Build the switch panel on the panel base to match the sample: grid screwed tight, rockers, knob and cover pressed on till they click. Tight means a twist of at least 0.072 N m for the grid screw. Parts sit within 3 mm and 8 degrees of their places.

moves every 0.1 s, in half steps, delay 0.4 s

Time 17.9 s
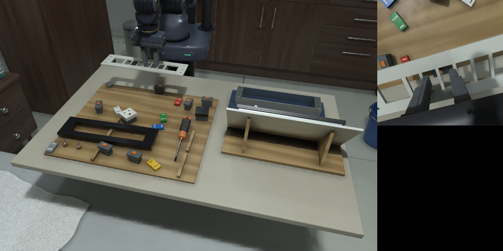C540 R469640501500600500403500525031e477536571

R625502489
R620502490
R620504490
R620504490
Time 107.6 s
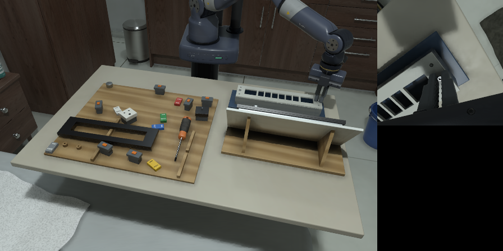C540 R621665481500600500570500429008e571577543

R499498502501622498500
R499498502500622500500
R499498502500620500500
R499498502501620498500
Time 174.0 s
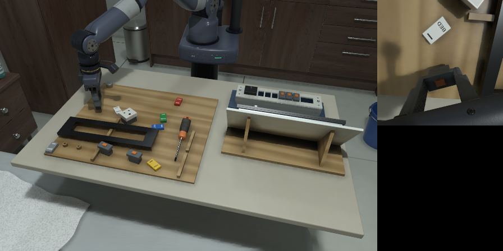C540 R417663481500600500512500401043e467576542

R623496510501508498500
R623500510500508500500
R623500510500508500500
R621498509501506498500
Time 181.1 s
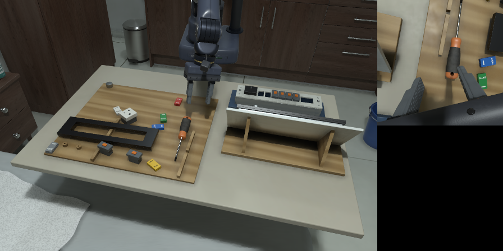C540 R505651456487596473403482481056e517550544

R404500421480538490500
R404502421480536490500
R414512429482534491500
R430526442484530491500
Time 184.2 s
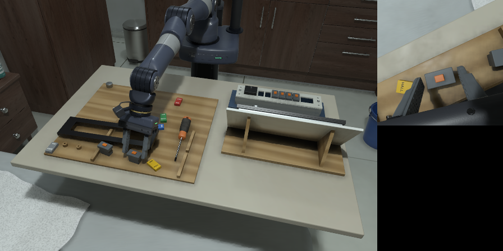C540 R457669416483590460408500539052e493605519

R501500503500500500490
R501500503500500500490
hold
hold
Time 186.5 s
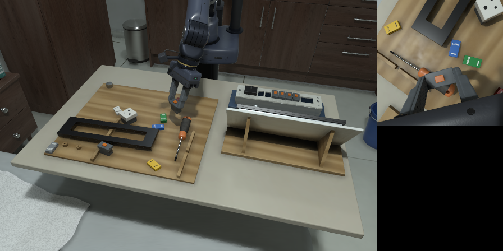C540 R491649457472594480444501583043e512553541

R604500557501532503500
R609502552503532503500
R610500544501530503500
R611500535501530503500
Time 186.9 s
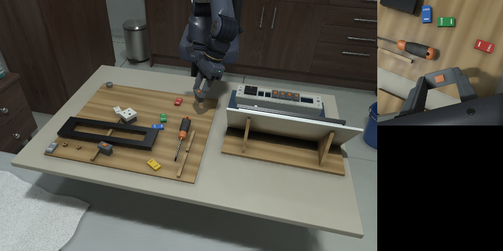C540 R514650474467594489468499595043e525546549

R612502532500530504500
R613502530500530504500
R611500529500530506500
R611500529500530506500
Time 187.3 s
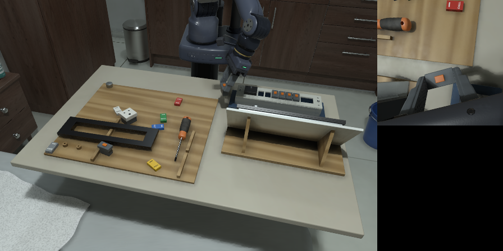C540 R534650483463593497488498599043e535547550

R607504528498528506500
R590512523498524506500
R556524516499514504500
R525528508500506500500
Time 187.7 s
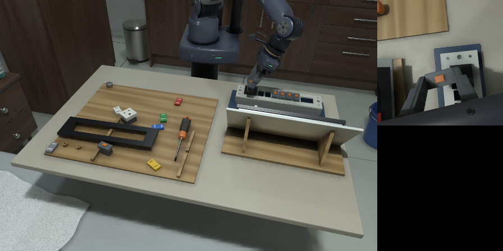C540 R562650490458591507514499599043e551554549

R507518503
hold
R499498502500500500500
hold
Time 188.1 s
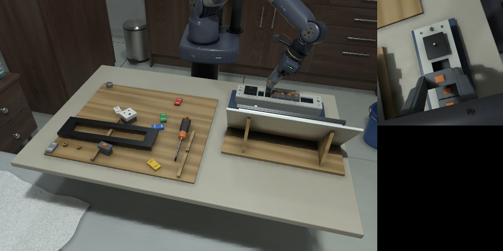C540 R576654493456589511525500597043e559560547

hold
hold
R497498501
R496498500
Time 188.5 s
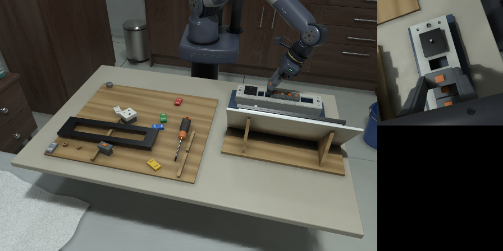C540 R576655493457589512526500597043e560562547

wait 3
R497506503499500497500
R495514502498500495500
R495520502500500496500
R497518503
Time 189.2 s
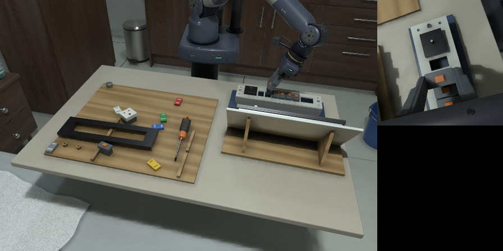C540 R576655493457589512526500597043e560562547

R499512502
hold
hold
hold
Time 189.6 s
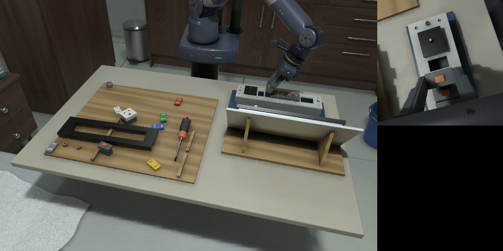C540 R575659493459590511525500597043e560562546

R497516501
R497530501500500500514
R497524501500500500510
R499506502
hold
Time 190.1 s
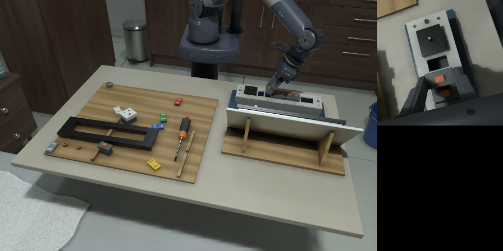C540 R576660493459590511525500597043e560563545

hold
hold
R497466501501496498500
R490432498499490497503
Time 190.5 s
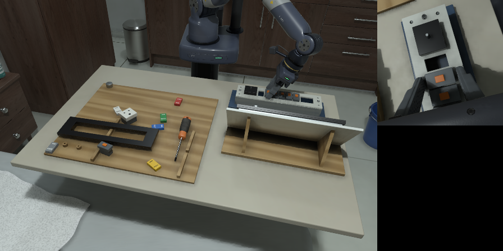C540 R576664493459590511526500597053e561564545

R459422490498480495500
R424436480500470494500
R395462471500466494500
R385488469500468494500
R381500470500470496500
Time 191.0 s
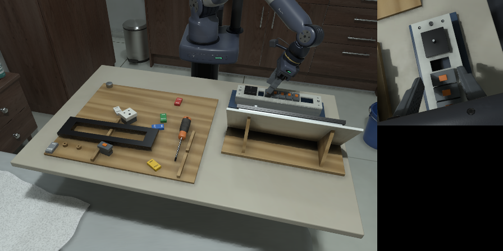C540 R572654492460591507518500598056e556557549

R381500470499472497500
R380500467499472497500
R380500467499470497500
R379500463496470499500
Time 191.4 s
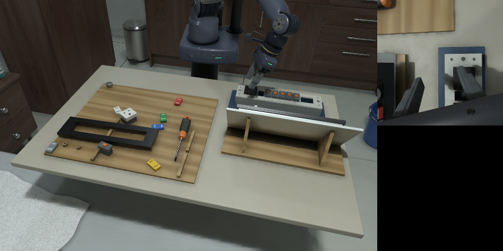C540 R549649485464593499494499600056e542548551

R384500461496472500500
R385500459497470501500
R385500454497470501500
R386500450497470501500
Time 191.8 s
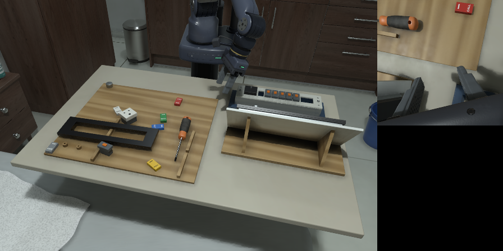C540 R526650479467594491474500597056e533546551

R389502449497470501500
R388502445497470503500
R392500442494472504500
R394500441494472504500
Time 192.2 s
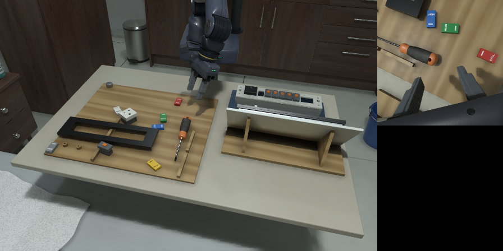C540 R501650469470594482454502589056e521546548

R396500437496472505500
R395500434496470505500
R397500433495470507500
R397500433493472506500
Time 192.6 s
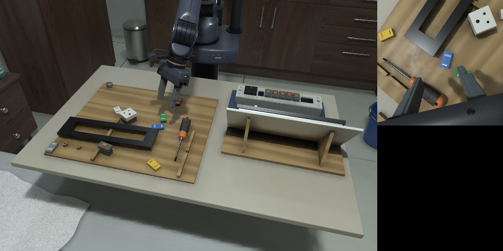C540 R477651457473593474436503576056e508551543

R399504434493472506500
R407514442494474509500
R425526451495478507500
R455538467496486505500
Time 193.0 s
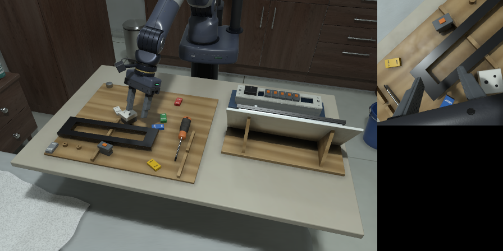C540 R455651442476591466420502560056e496563536

R480542486
R497524497
hold
hold
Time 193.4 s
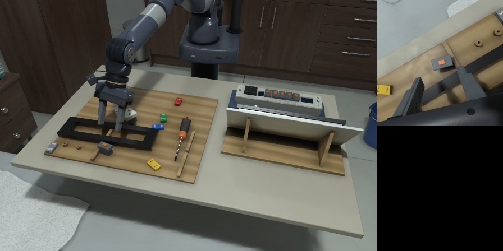C540 R435657430479589459411500545056e483585528

hold
hold
R504498501
R506498502
R504498501
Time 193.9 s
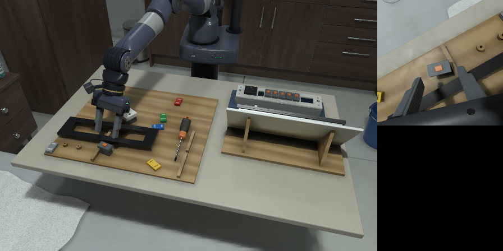C540 R435660429479588458411500545056e482587527

hold
hold
R495518491501500498500
R491538484503500497500
R490548481
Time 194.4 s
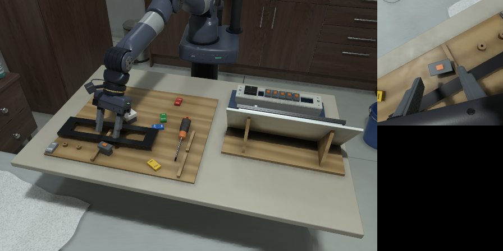C540 R435660429479588458411500545056e483587527

R493536484
R496520494
R498504499
hold
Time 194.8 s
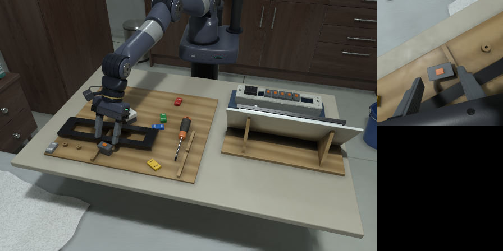C540 R434667426480589460411500545056e481598524

R499498502500500500460
R501498503500500500460
R501498503500500500460
R502498501499500502460
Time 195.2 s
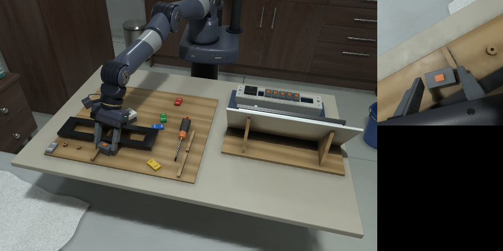C540 R433669425480589460411500545056e481603524

R500498500499500502490
R500498500500500500490
R501500503500500500490
R501498503
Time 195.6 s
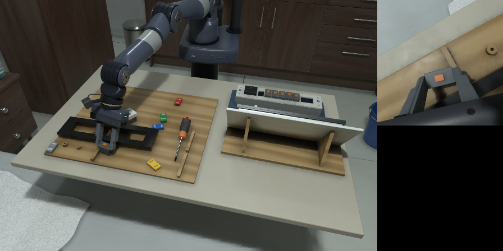C540 R433670425480589460411500545043e481603524

hold
hold
hold
R499464502501502498500
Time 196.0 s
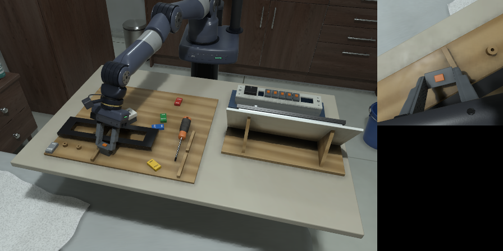C540 R433669425479589459411500545043e481603524

R502430505501506498500
R519406518501516496500
R541408531505528493500
R561432546505530493500
R576470558506528496500
